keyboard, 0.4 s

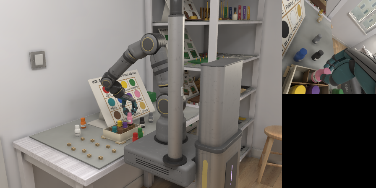R -71 443 1332, 0 100 0, 93 0 36, 16, tips 12 25 104, 18 52 105, 3 54 105. Base. Camera 559, -1 25 97, 100 2 0

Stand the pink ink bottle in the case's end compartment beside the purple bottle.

> f11 w2 x15
